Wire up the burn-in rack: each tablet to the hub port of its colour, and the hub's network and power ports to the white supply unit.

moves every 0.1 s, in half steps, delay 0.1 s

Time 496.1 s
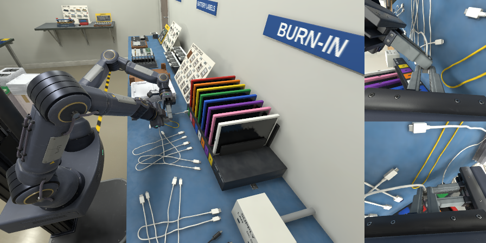C540 R483638419545570555479448583007e434549328 L487636418520550416488587549015e401585485

hold
hold
L498496501
L499492506
L499488513
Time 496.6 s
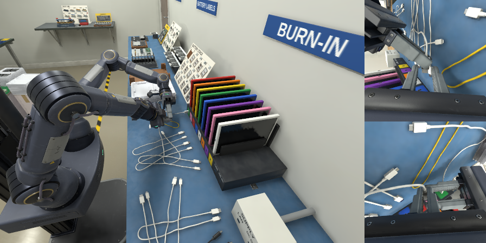C540 R483638418545570555479448583007e434549328 L487636418520550416488587548027e401585485

L497484521
L496484527
L496484527
L492482529503496501500
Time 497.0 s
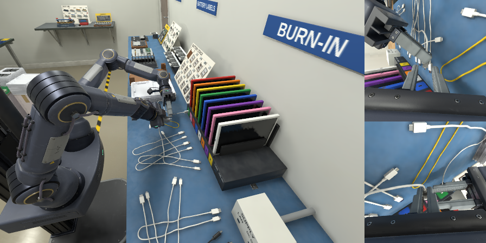C540 R483638418545570555479448583007e434549328 L487634423520550416488587548027e400584485

L488482536506490501500
R506500501496500498500 L485484543508484502500
R514502507491500497500 L482482550511478502500
R523506514483502496500 L481482555513472506503
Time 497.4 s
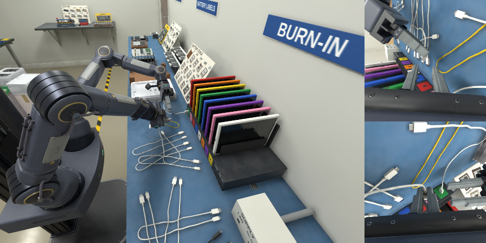C540 R484638419546570554479449584007e434549328 L485630431526553419484585550027e394579486

R530508517478502495500 L480482558514468507500
R535510521474500493500 L481482560514466507500
R539510520471500492500 L482484557514468507500
R540512522470500493500 L483486551513470509497
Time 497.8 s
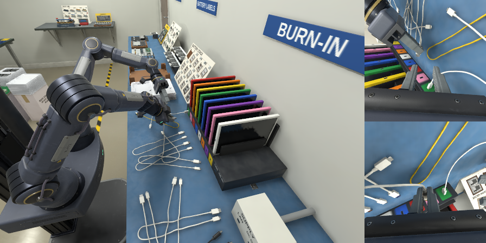C540 R490640423549576542478464591007e439554334 L481627444540562433468578553030e382567482

R541514523471500492500 L483486544511474510500
R538512523474500493500 L487488532509480506500e479476482
R535508518478500492500 L493492519505488504500
R532508513482502495500 L495494508502494503500
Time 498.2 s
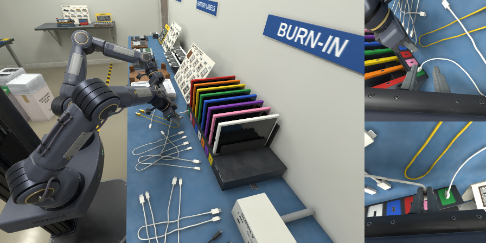C540 R499643428553581526476485596007e443562346 L478624454548569446454572552030e375559477

R531508511485502495500 L497496502
R528508510488500496500
R522506508492500495500
R514502503496500498500
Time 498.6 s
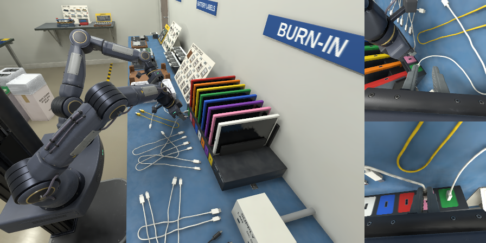C540 R506645431555582515477498597007e445568354 L477624455548571448451571551027e374559476

L498498497502500499503
R499498498
hold
L499498498500500500497
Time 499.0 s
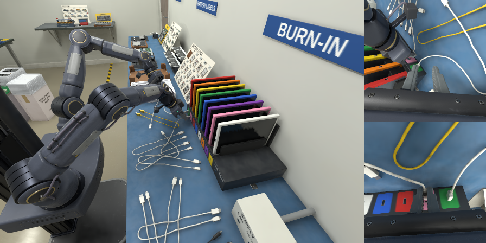C540 R508646432556582514477500597007e445570356 L477624455549571449452571552030e374558476

R499498498
hold
hold
hold
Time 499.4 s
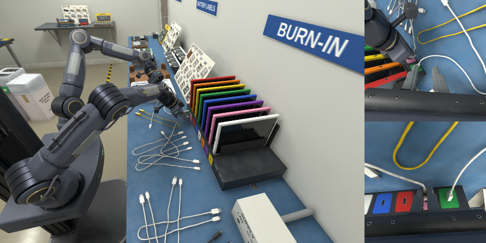C540 R508646432556582514477500597007e445570356 L477624455549571449451571551027e374558476

hold
R501496497
R503496498
L498498497500500500503
R503498501
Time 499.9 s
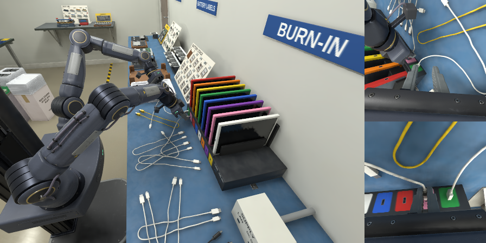C540 R508645432556582514477500597007e446570356 L477624455548571449451571551027e374558476

hold
R502498499 L499498498500500500497
R502498499
R504498500
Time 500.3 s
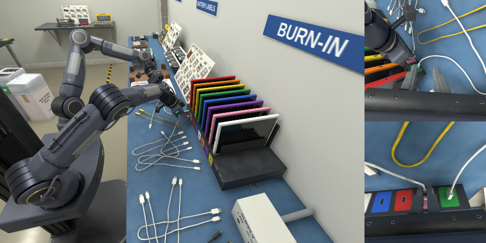C540 R509645432556582514477500597007e446571356 L477624455548571448451571551030e374558476

R504498500
R504498500
R507498500
R508498502
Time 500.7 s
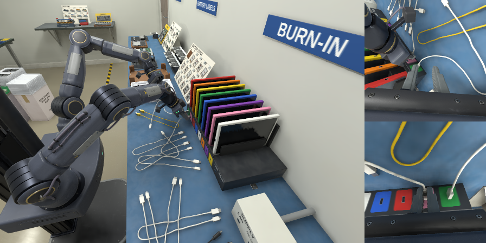C540 R510645432555582514477500597007e446571357 L477624455548571448451571551027e374558476

R508498502
R510498501 L499498498500500500503
R513498501
R513498501
